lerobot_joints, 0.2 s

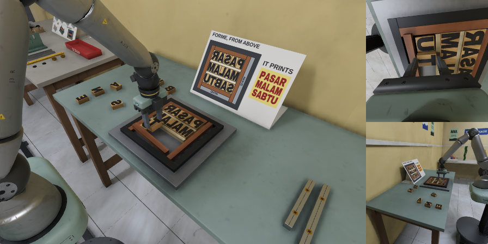R joints 4 22 7 118 -4 40 -84, 475 14 78, 0 0 -100, 100 0 0, 49. Torso joints 484. Base. Camera 112 -468 587, 56 51 -66, 67 -74 -1
{"j1.pos": 4.4, "j2.pos": 22.0, "j3.pos": 7.3, "j4.pos": 118.3, "j5.pos": -4.0, "j6.pos": 40.2, "j7.pos": -84.4, "grip.pos": 44, "t1.pos": 484.2, "forward.pos": 0.0, "left.pos": 0.0, "turn_left.pos": 0.0}

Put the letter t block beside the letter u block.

{"j1.pos": 4.4, "j2.pos": 22.8, "j3.pos": 7.1, "j4.pos": 118.9, "j5.pos": -4.4, "j6.pos": 38.5, "j7.pos": -84.2, "grip.pos": 34, "t1.pos": 484.2, "forward.pos": 0.0, "left.pos": 0.0, "turn_left.pos": 0.0}
